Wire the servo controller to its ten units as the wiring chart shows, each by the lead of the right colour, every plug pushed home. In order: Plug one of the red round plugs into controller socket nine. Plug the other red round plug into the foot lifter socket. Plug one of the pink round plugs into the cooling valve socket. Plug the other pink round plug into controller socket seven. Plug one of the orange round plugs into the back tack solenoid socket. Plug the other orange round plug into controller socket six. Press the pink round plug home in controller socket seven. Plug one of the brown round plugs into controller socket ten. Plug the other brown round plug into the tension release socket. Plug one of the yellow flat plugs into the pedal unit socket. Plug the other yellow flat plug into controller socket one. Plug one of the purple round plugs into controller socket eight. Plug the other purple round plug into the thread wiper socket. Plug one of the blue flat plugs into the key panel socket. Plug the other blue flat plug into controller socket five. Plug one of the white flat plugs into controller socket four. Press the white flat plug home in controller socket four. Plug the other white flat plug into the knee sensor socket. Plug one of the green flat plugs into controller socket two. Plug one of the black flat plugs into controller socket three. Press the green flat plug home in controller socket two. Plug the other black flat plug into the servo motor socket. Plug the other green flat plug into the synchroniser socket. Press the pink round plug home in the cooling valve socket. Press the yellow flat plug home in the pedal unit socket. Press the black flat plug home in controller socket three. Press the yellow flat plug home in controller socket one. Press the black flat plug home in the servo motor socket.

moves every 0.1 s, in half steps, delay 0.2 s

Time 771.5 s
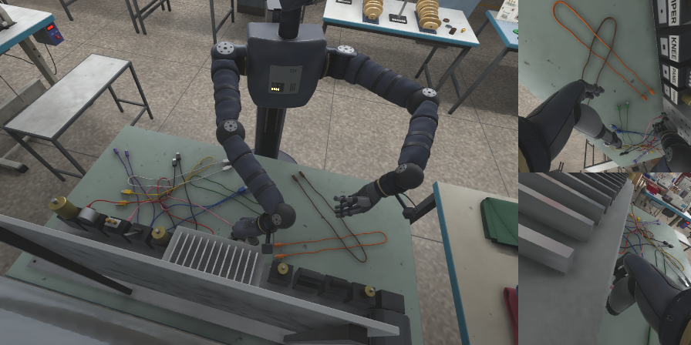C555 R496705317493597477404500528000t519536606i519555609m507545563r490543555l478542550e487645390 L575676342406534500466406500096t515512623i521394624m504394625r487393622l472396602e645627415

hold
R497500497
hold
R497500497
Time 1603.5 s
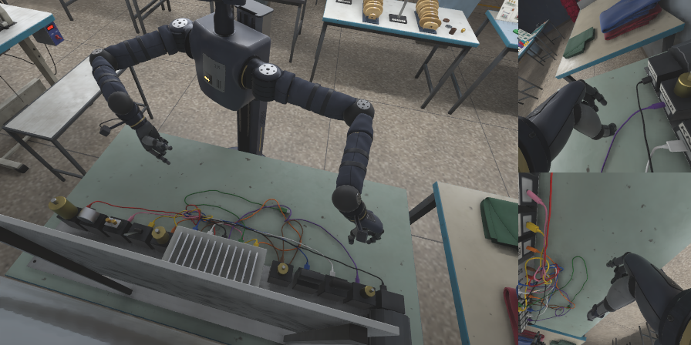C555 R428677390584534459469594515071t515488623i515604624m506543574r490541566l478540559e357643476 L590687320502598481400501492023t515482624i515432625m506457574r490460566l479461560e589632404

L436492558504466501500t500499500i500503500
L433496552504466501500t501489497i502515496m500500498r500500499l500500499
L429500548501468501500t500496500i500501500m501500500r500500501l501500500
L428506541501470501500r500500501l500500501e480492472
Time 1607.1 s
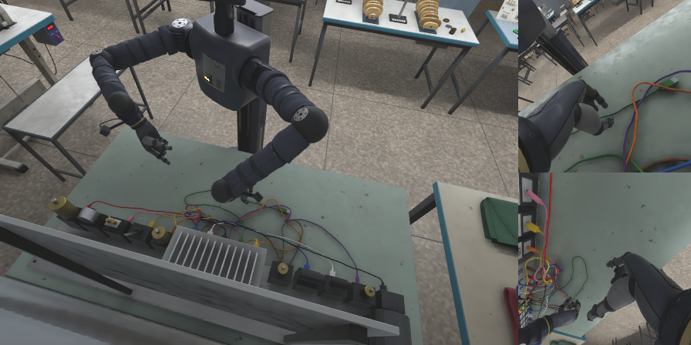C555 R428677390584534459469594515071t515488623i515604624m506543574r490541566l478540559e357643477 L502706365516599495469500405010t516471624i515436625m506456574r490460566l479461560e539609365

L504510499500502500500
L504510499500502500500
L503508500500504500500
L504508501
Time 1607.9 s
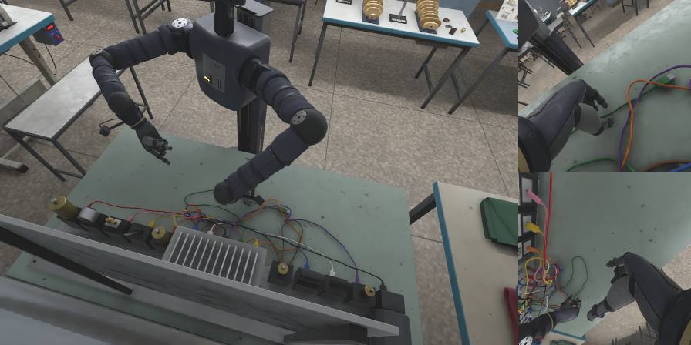C555 R428677390584534459469594515071t515488623i515604624m506543574r490541566l478540559e357643477 L504709364516599494466500406010t516471624i515436625m506456574r490460566l479461560e538610364

L499508499
L500508500
L501500501t499500500
Lt500494499i501506499m500500499r500500499l500500499
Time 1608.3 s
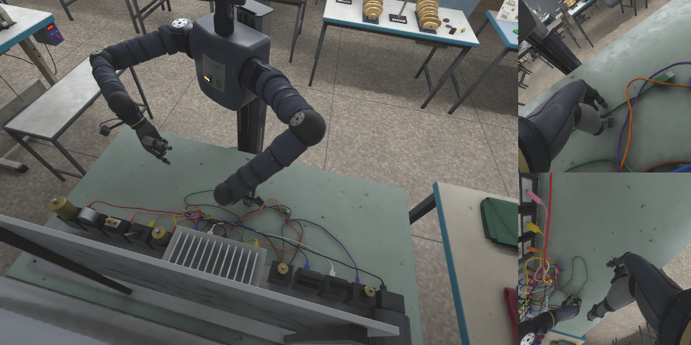C555 R428677391584534459469594515071t515488623i515604624m506543574r490541566l478540559e357643477 L504711364516599494466500406009t516471624i515436625m506456574r490460566l479461560e537611364

Lt501487497i502512497m500500497r500500497l500500497
Lt501485495i502514495l501500497
Lt500488496i501510496m500500497r500500497
Lt500494498m500500497r500500497l501499497
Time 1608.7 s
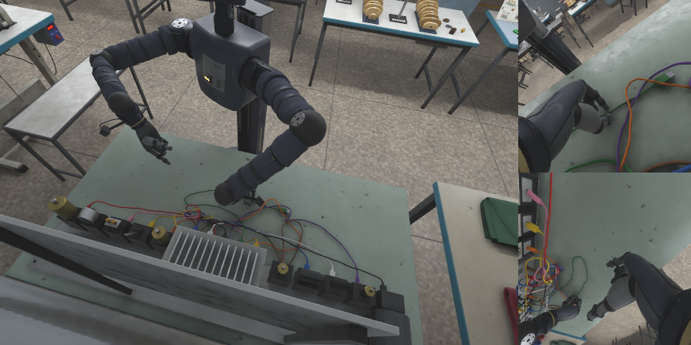C555 R428677390584534459469594515071t515488623i515604624m506543574r490541566l478540559e357643477 L504711365516599494466500406000t517460621i517447622m506456572r490460564l479461558e538611364

Lt499506504i499494504m500500503r500500503l500500503
Lt499505504
Lt499502503i499497503
Lt499497501i500503501
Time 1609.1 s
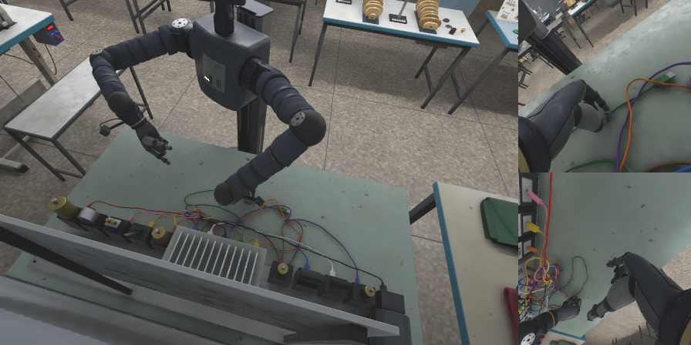C555 R428677390584534459469594515071t515488623i515604624m506543574r490541566l478540559e357643477 L504711365516599494466500406000t515462624i516443625m506457573r490460565l479461559e538611364

Lt500495500i501505500
Lt500496499i501506499
Lt500493498i501507498r500500499l500500499
Lt501488496i502511496m500500497r500500497l500500497
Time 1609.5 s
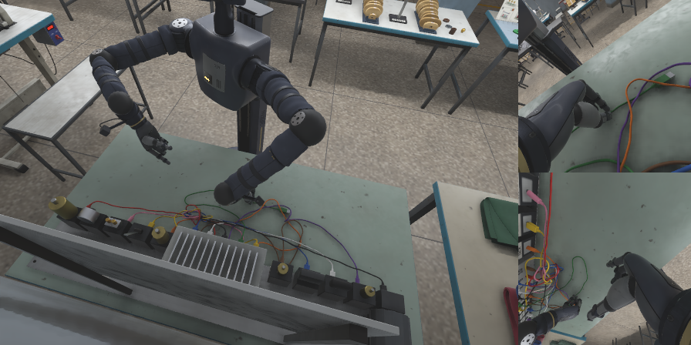C555 R428677390584534459469594515071t515488623i515604624m506543574r490541566l478540559e357643477 L504710364516599494466500406000t515459625i517446626m506456574r490460566l479461560e538611364

Lt501484494i502514494
Lm500500497r500500497l501500497
Lm500500497r500500497
L500502500t501491497i501508497m500500497l500500498
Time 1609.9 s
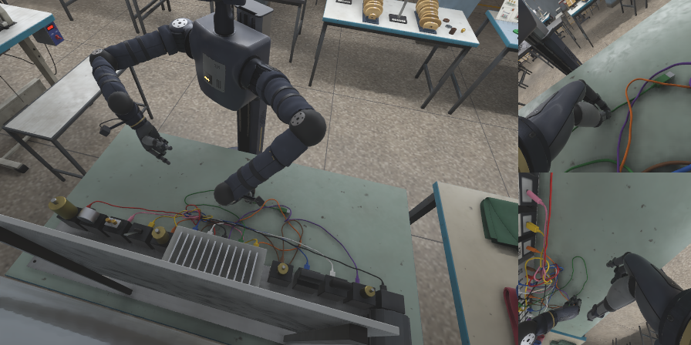C555 R428677390584534459469594515071t515488623i515604624m506543574r490541566l478540559e357643477 L504711365516599494466500406000t515456624i517449625m506456571r490460563l479461557e538611364

Lt501495498i501504498m500500497r500500497l500500498
Lt501494498i501505498m500500497l500500498
Lt501493498i501507498m500500497r500499497l500499498
L500500500t501491497i501508497m500500497l500499498
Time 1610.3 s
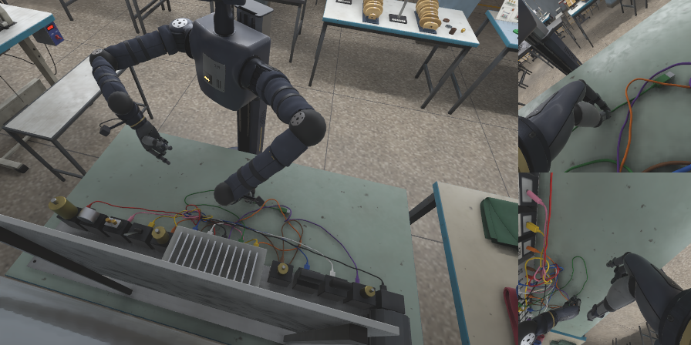C555 R428677390584534459469594515071t515488623i515604624m506543574r490541566l478540559e357643477 L504711365516599494466500406000t515457624i517449625m506456567r491460560l479461554e538611364

Lt501490496i502510496r499499498
L500502500t501488495i502511495m500499498l500499499
Lt501492497i501507497r499499499l500499499
Lt501494498i501505498
Lt501492498i501507498r500498499
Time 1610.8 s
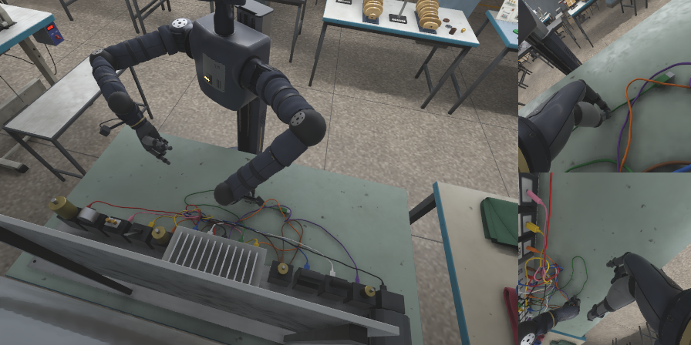C555 R428677390584534459469594515071t515488623i515604624m506543574r490541566l478540559e357643477 L504711365516599494466500406000t515456624i517449625m506455563r490458557l478459552e538611364

Lt501491497i501509497
Lt501490496i502510496
Lt501488495i502511495
Lt501486495i502513495
Lt501489496i502511496
L500502500t501487495i502512495
Li502513495
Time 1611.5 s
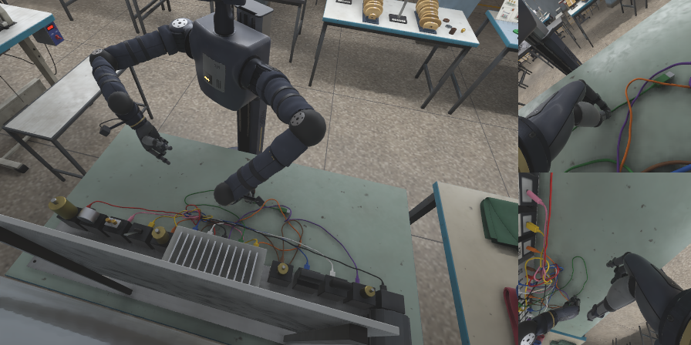C555 R428677390584534459469594515071t515488623i515604624m506543574r490541566l478540559e357643477 L504711365516599494466500406000t515456624i517449625m506455563r490457556l478459551e538611364

L497504500
L494504503
L489504506t501486495
L486504506
L486504506
L486504506
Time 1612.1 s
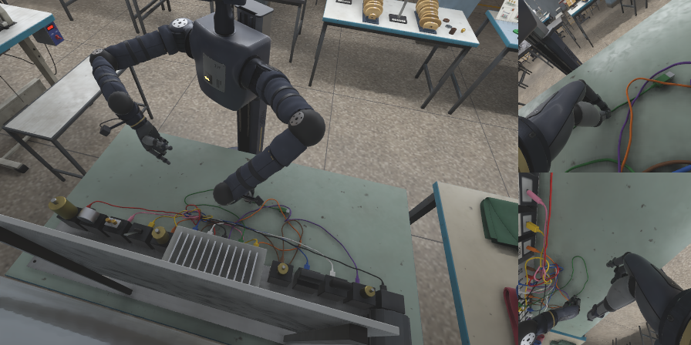C555 R428677390584534459469594515071t515488623i515604624m506543574r490541566l478540559e357643476 L503711365516599494466500406000t515456624i517450625m506455563r490457556l478459551e536611364

L484506507
L486506506
L491506503500500500500
hold
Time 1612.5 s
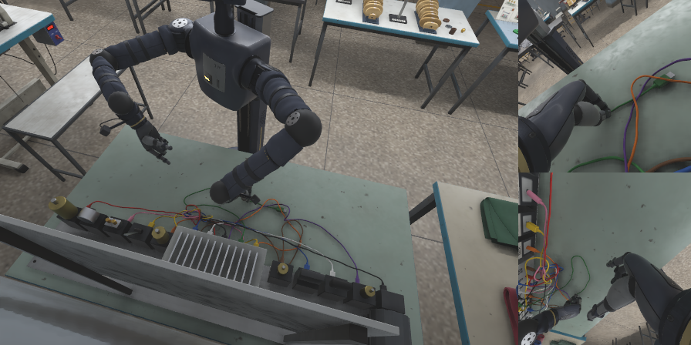C555 R428677391584534459469594515071t515488623i515604624m506543574r490541566l478540559e357643476 L500711366516598494466500406000t515455624i517449625m506455563r490457556l478459551e534610363

hold
L496504501
L494502503
L491502503
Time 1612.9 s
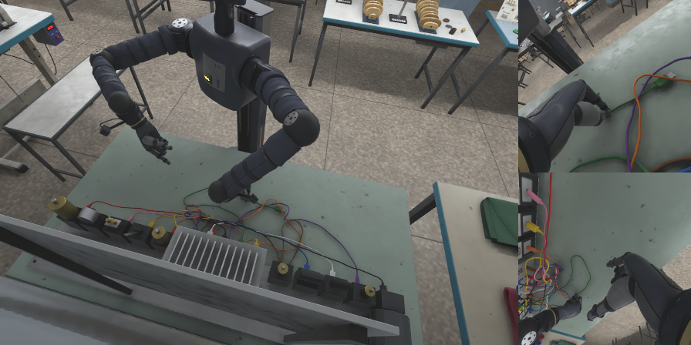C555 R428677391584534459469594515071t515488623i515604624m506543574r490541566l478540559e357643477 L500711366516598494466500406000t515455624i517449625m506455563r490457556l478459551e533610363

L489502503
L486502506
L484504507
L483504506
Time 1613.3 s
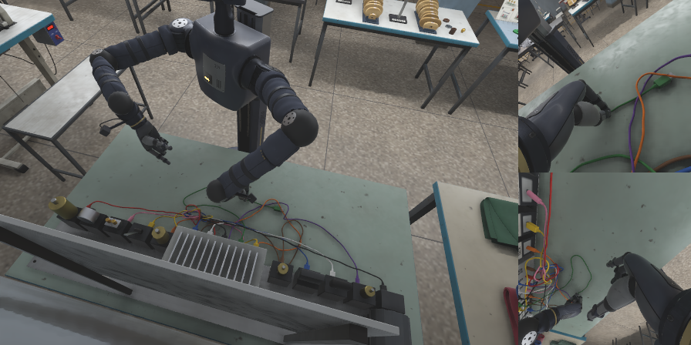C555 R428677390584534459469594515071t515488623i515604624m506543574r490541566l478540559e357643477 L498711367516598494466500406000t515455624i517449625m506455563r490457556l478459551e532610363

L482504507
L482504507
L482504507
L483504506
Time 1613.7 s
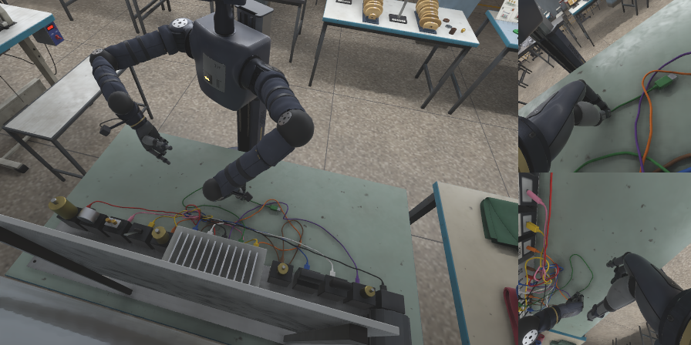C555 R428677390584534459469594515071t515488623i515604624m506543574r490541566l478540559e357643477 L495711368517598494466500406000t515455624i517449625m506455563r490457556l478459551e529610362

L483504506
L482504507
L482504507
L482506507
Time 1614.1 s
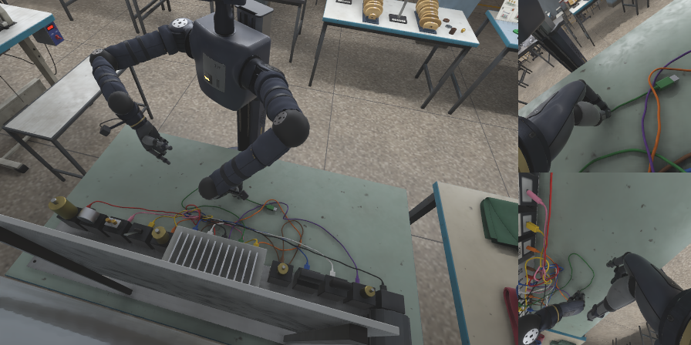C555 R428677390584534459469594515071t515488623i515604624m506543574r490541566l478540559e357643477 L491711370517598494466500406000t515455624i517449625m506455563r490457556l478459551e526610362

L483504506
L483504506
L482506507
L482504507
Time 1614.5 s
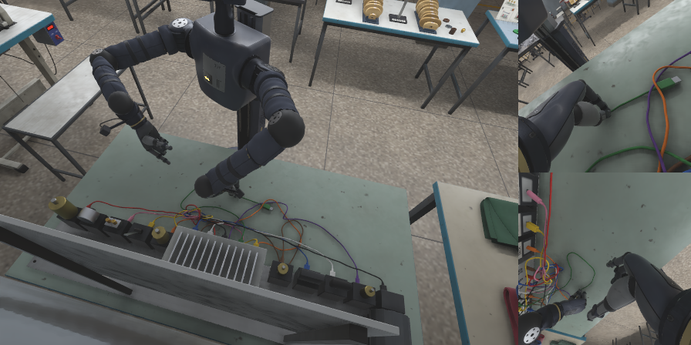C555 R428677390584534459469594515071t515488623i515604624m506543574r490541566l478540559e357643477 L488711371517598494466500406000t515455624i517449625m506455563r490457556l478459551e523610361

L480504506
L480504506
L482506507
L483506506
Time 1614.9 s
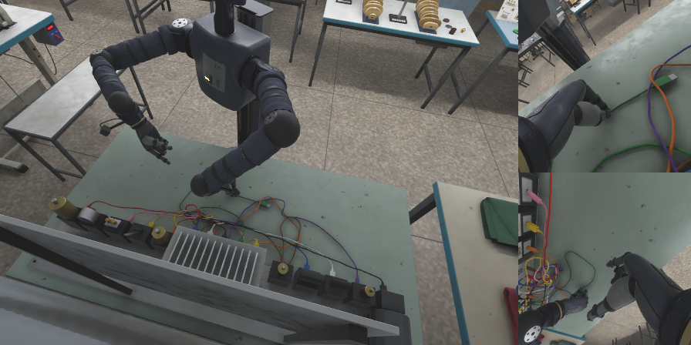C555 R428677390584534459469594515071t515488623i515604624m506543574r490541566l478540559e357643477 L485711372517598494466500406000t515455624i517449625m506455563r490457556l478459551e520610361

L482504507
L482504507
L482504507
L482506507
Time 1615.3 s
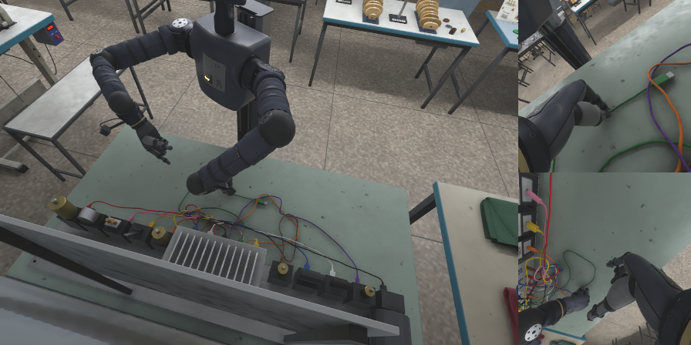C555 R428677390584534459469594515071t515488623i515604624m506543574r490541566l478540559e357643477 L482711373517598494466500406000t515455624i517449625m506455563r490457556l478459551e517610361

L482504507
L482504507
L482506507
L482506507
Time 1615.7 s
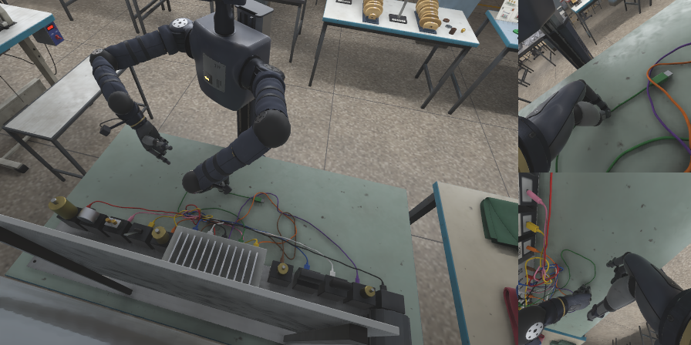C555 R428677390584534459469594515071t515488623i515604624m506543574r490541566l478540559e357643477 L478711375517598494466500406000t515455624i517449625m506455563r490457556l478459551e514610361

L482504507
L480504506
L482506504
L484506504
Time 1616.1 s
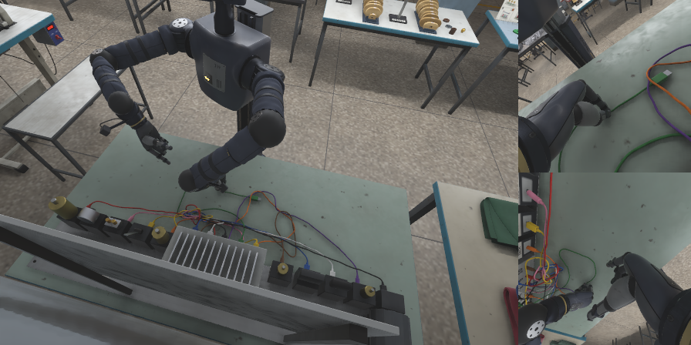C555 R428677390584534459469594515071t515488623i515604624m506543574r490541566l478540559e357643477 L475711376517598494466500406000t515455624i517449625m506455563r490457556l478459551e511610361

L487504504
L490504504
hold
L496504501
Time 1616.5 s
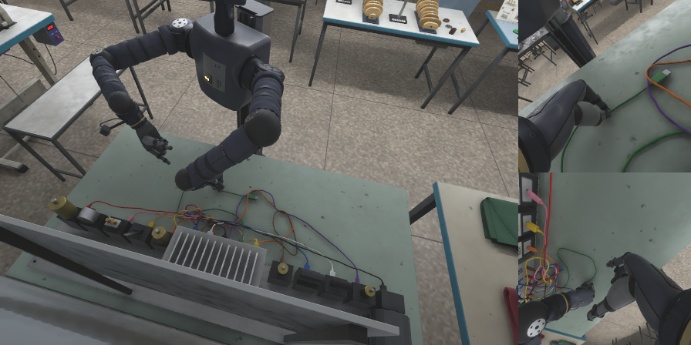C555 R428677390584534459469594515071t515488623i515604624m506543574r490541566l478540559e357643477 L473711377516598494466500406000t515455624i517449625m506455563r490457556l478459551e508610361

hold
hold
Le483490506
hold
hold
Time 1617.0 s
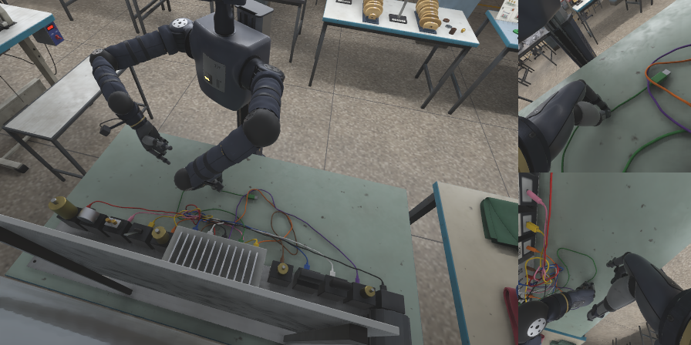C555 R428677390584534459469594515071t515488623i515604624m506543574r490541566l478540559e357643477 L473711377516598494466500406000t515455624i517449625m506455563r490457556l478459551e507609362

hold
hold
L501496501500496500500t501488495i502512495
L506486503500492500500t501498498i501503498m500501504r500501502l500500501
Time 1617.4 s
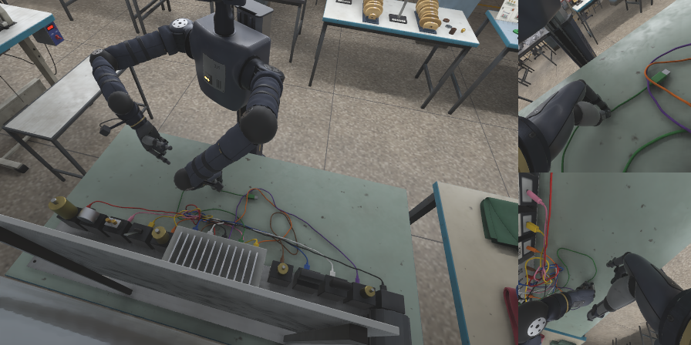C555 R428677390584534459469594515071t515488623i515604624m506543574r490541566l478540559e357643477 L472711377516598494466500406000t515455624i517449625m506455563r490457556l478459551e506608362

L518482504501490501500t501509500i499492500m500501509r500502507l501502505
L534480503501492501500t501513500i499488500m500499508r500502508l501503506
L551482503500492500500m500500502l500501506
L558484502501490499500t500507501m500500502r500501503
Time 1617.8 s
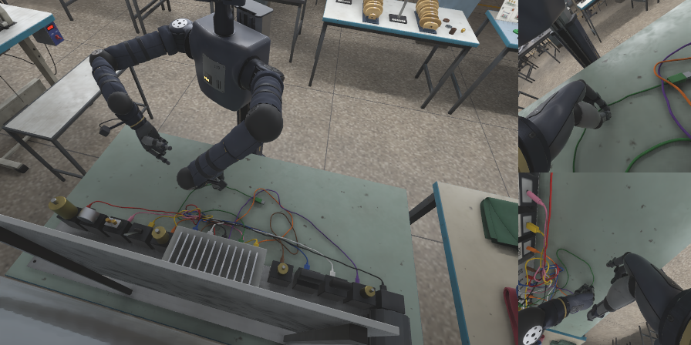C555 R428677390584534459469594515071t515488623i515604624m506543574r490541566l478540559e357643477 L476707377516599495471500404000t515463624i516443625m506456571r490459562l479461556e512605363

L561486502501490499500r500500502l500500502
L564488502500492500500
L564492502500492500500m500500502r500500501
L565496500499490499500
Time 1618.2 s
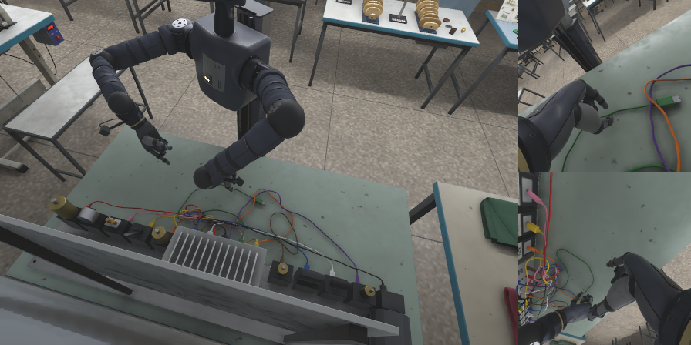C555 R428677390584534459469594515071t515488623i515604624m506543574r490541566l478540559e357643477 L489704378516599497478500402008t515470625i516437625m506456573r490460566l479461560e527603364

L565500500500490497500
L561504499501490499500
L554508500500492500500
L545508500500494500500e549514513
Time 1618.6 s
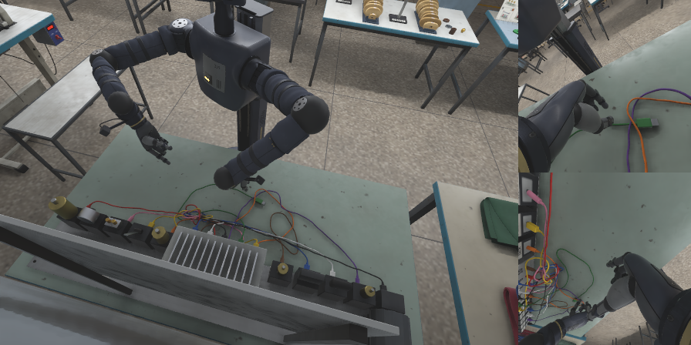C555 R428677390584534459469594515071t515488623i515604624m506543574r490541566l478540559e357643477 L503704378517599498485500401008t515470625i516437625m506456574r490460566l479461560e541603368

L533506499499496499500
L521504499499496499500
L510502501
hold
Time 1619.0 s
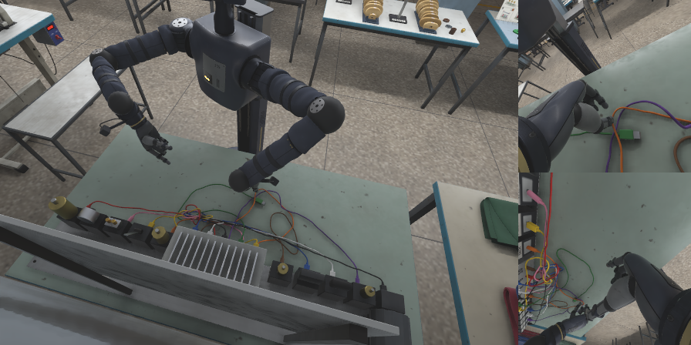C555 R428677390584534459469594515071t515488623i515604624m506543574r490541566l478540559e357643477 L510706378517599498489500401008t515470625i516437625m506456574r490460566l479461560e550605370

L500498500
hold
hold
L503500500501502499500
L507500499501506499500
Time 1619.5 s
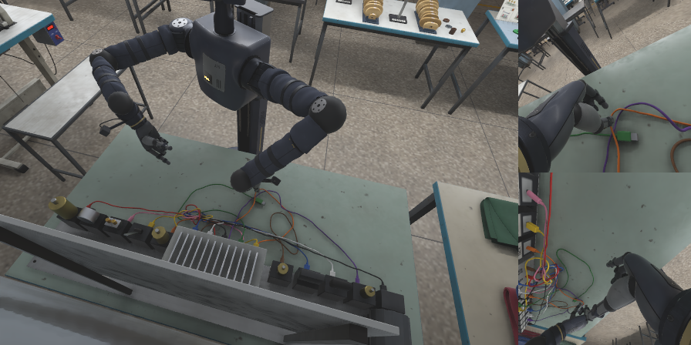C555 R428677390584534459469594515071t515488623i515604624m506543574r490541566l478540559e357643477 L511705378517599498489500401008t515470625i516437625m506456574r490460566l479461560e550605371

L510500499500508500500
L513500499500510500500
L516500499500512500500
L518500496500514500500
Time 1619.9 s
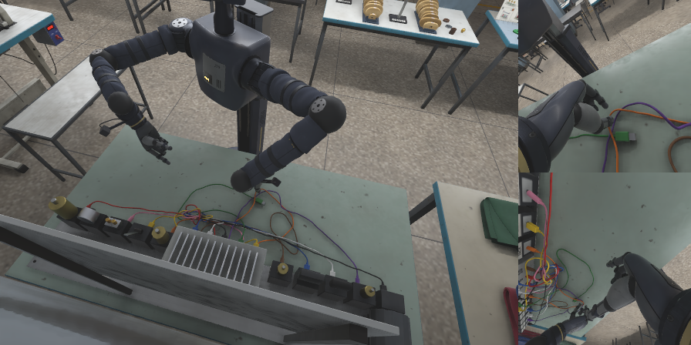C555 R428677390584534459469594515071t515488623i515604624m506543574r490541566l478540559e357643477 L513705377517598498484501401008t515470625i516437625m506456574r490460566l479461560e550605371

L520500497500514500500
L521500499500514500500
L520506497500512500500
L517510497499512499500
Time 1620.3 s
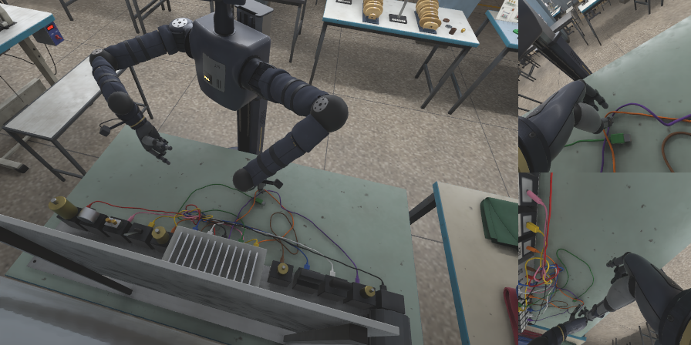C555 R428677390584534459469594515071t515488623i515604624m506543574r490541566l478540559e357643477 L517706377517599496474501403008t515470625i516437625m506456574r490460566l479461560e552604372

L510514499
L504514499
L501512499500500500500
L501510499
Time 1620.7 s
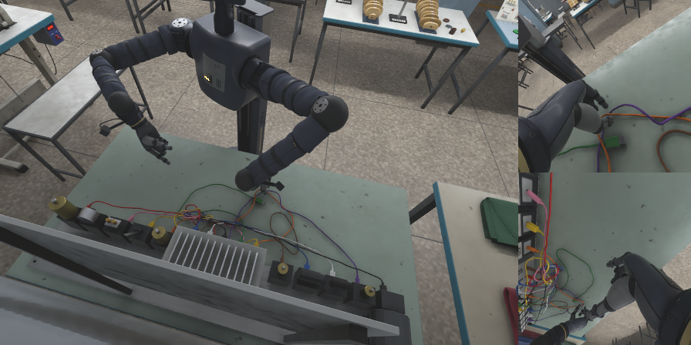C555 R428677390584534459469594515071t515488623i515604624m506543574r490541566l478540559e357643477 L519708376517598495469500405008t515470625i516437625m506456574r490460566l479461560e551605371

L501506501
hold
hold
hold
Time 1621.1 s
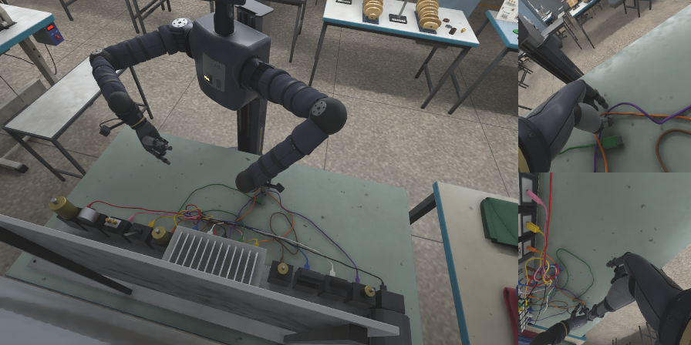C555 R428677390584534459469594515071t515488623i515604624m506543574r490541566l478540559e357643477 L520710376517598495469500405008t515470625i516437625m506456574r490460566l479461560e551606371

L500500500t500494499i500504500
L503502500
Lt500494500i500504500
Li500504500
Lt500497500i501504500
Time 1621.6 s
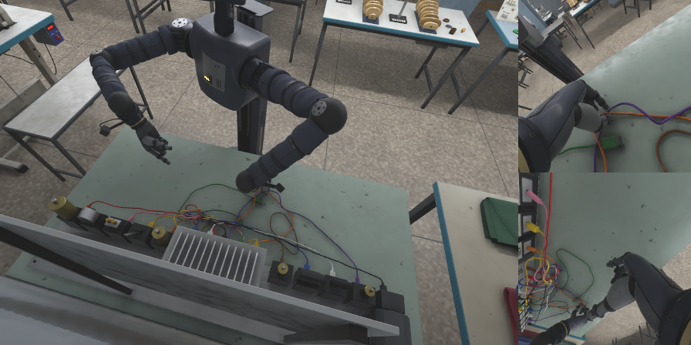C555 R428677390584534459469594515071t515488623i515604624m506543574r490541566l478540559e357643477 L520710376517598495469500405001t515464624i516441625m506456574r490460566l479461560e551606371

Lt500495500i501505500
Lt500495500i501505500
Lt500494500i501506500
Lt500492499i501507498
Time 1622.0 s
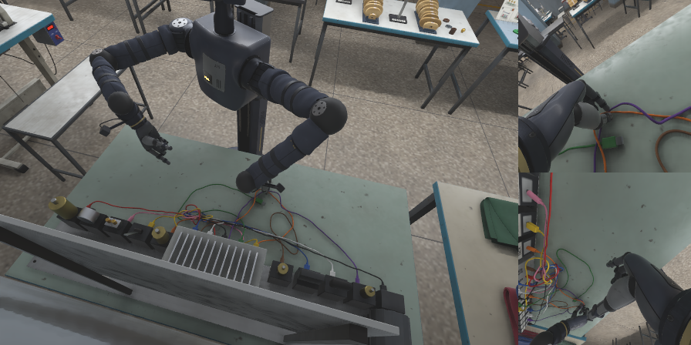C555 R428677390584534459469594515071t515488623i515604624m506543574r490541566l478540559e357643477 L520710376517598495469500405000t515461625i516444626m506456574r490460566l479461560e551606371

Li501508498
Lt500494499i500504499
Lt500491497i501510497m500500499r500500499l500500499
Lt501485494i502516494m500500497r500500497l500500497
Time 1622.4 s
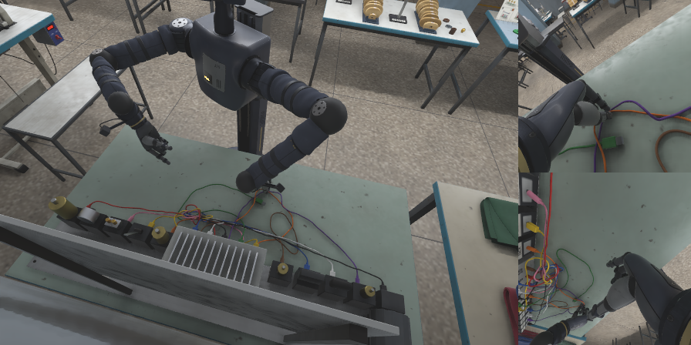C555 R428677390584534459469594515071t515488623i515604624m506543574r490541566l478540559e357643477 L520710376517598495469500405000t515460626i516445627m506456574r490460566l479461560e551606371

L499498499t502482493i503519493l501500497
L499494499m500500497r500500497
L499488499m500500497r500500497l501499497
L501486499m500500497r500500497
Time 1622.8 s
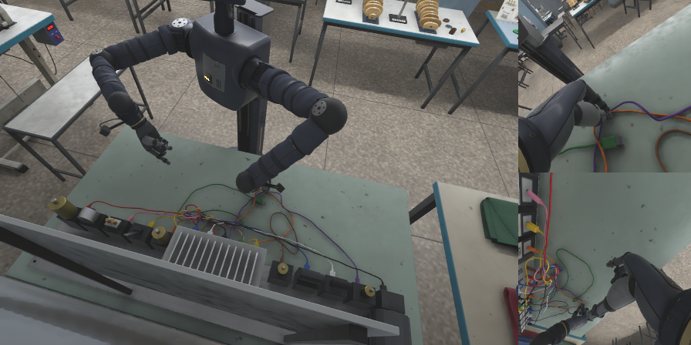C555 R428677390584534459469594515071t515488623i515604624m506543574r490541566l478540559e357643477 L520709376517598495469500405000t515460626i516446626m506456571r490460563l479461557e551606371

L501482496m500500497r500500497l500500498
L500480494m500500497r500499497l500500498
L500478494m500500497l500500498
L501480496m500500497r500499498l500499498
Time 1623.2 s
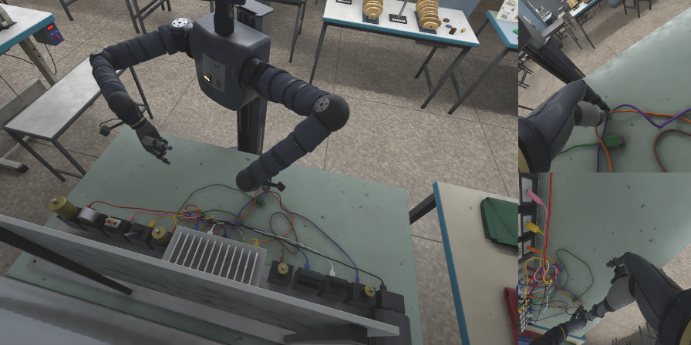C555 R428677390584534459469594515071t515488623i515604624m506543574r490541566l478540559e357643477 L520706375517598495469500405000t515460626i516446626m507456567r490460559l479461554e552604372

L500482497m500500497r500499498
L500486497m500499498l500499499
L500490497r499499499l500499499
L501492499m500499499r499499499
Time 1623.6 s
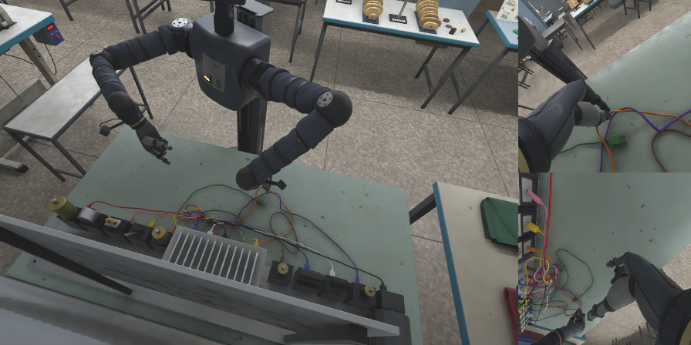C555 R428677390584534459469594515071t515488623i515604624m506543574r490541566l478540559e357643477 L520702374517598495469500405000t515460626i516446626m507456563r490458557l479459552e554602374

hold
Lr500499499l500499500
hold
hold
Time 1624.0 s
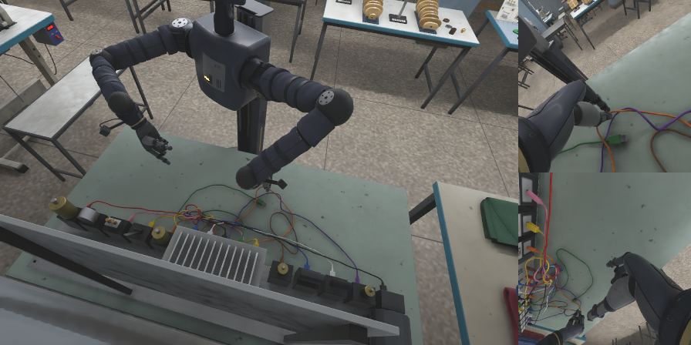C555 R428677390584534459469594515071t515488623i515604624m506543574r490541566l478540559e357643477 L520701374517598495469500405000t515460626i516446626m507455563r490457556l478458551e554602374

L499500493
L497500483
L496500476
L496500467499500501500
L499502459
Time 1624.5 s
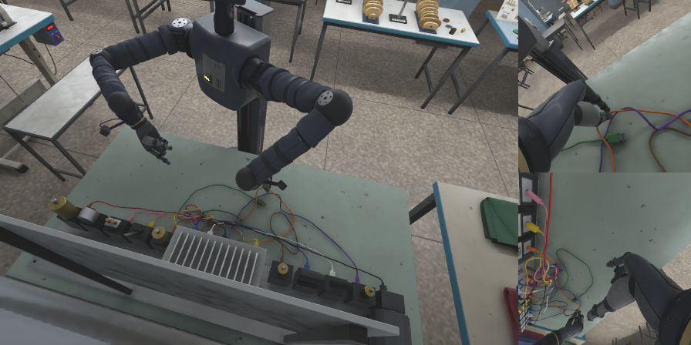C555 R428677390584534459469594515071t515488623i515604624m506543574r490541566l478540559e357643477 L520701372517598495469500405000t515460626i516446626m507455563r490457556l478458551e553602373

L502502453
L505502453
L509502452
L516504453
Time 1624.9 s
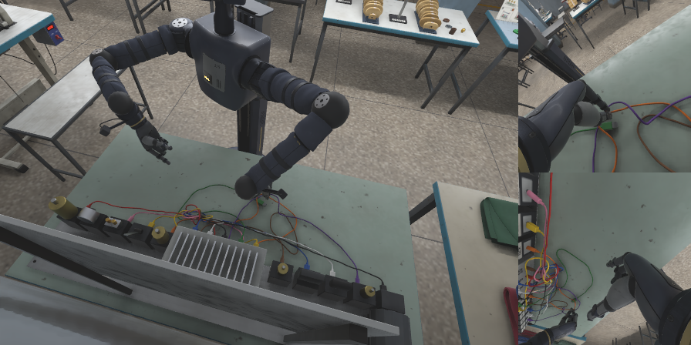C555 R428677390584534459469594515071t515488623i515604624m506543574r490541566l478540559e357643477 L520701363516599495469500405000t515460626i516446626m507455563r490457556l478458551e550603372

L520506458
L524510462
L530514465
L534516469
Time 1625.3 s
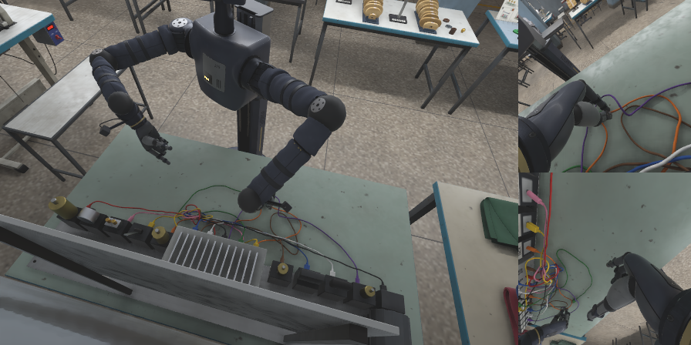C555 R428677390584534459469594515071t515488623i515604624m506543574r490541566l478540559e357643477 L523702353516599495469500405000t515460626i516446626m507455563r490457556l478458551e549605370

L535518476
L531518483
L526516486
L518512490
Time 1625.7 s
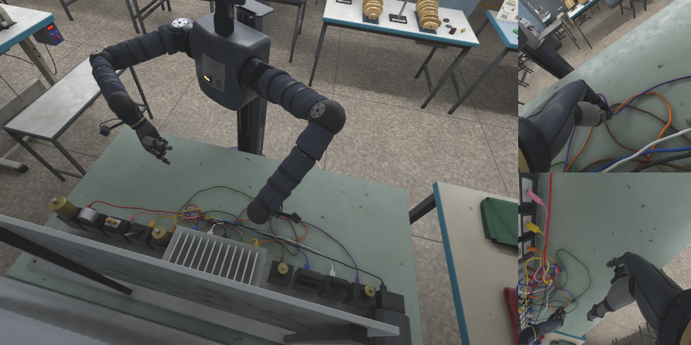C555 R428677390584534459469594515071t515488623i515604624m506543574r490541566l478540559e357643477 L530706347516599495469500405000t515460626i516446626m507455563r490457556l478458551e551608370

L513508493
hold
hold
hold
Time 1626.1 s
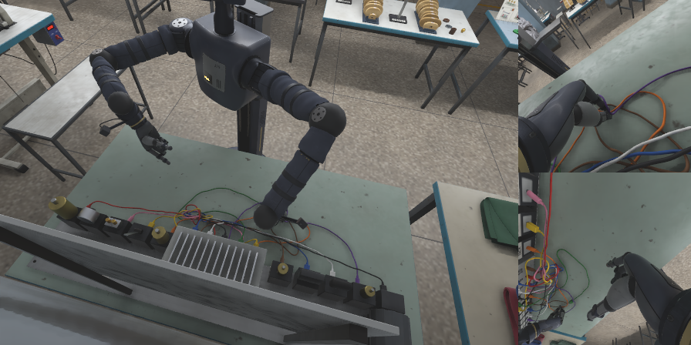C555 R428677390584534459469594515071t515488623i515604624m506543574r490541566l478540559e357643477 L534708345516599494469500405000t515460626i516446626m507455563r490457556l478458551e551610370

L500500500
hold
Lt501488495i502511495m500501503r500501502l500501501
Lt500499498i500500499m500501506r500501504l501502505
Lt500507499i499492499m500501510r500503507
Lt500509499i499492499r500502507
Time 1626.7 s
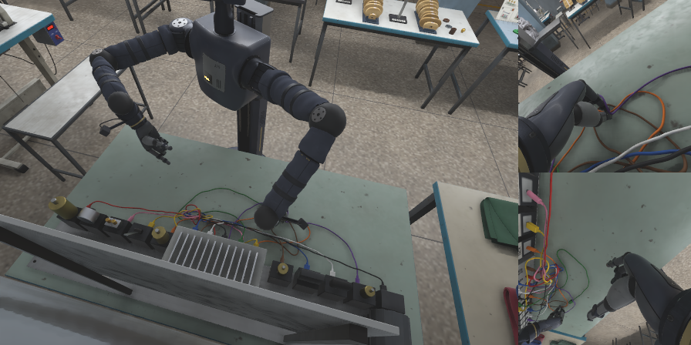C555 R428677390584534459469594515071t515488623i515604624m506543574r490541566l478540559e357643477 L534708345516599494469500405000t515460625i516445626m507456566r490458558l478459553e551610370

Lt500509500i499492500l500500502
Lt500504500i499497500m500500502
Lr500500502l500500502
Lt500499500i500501500
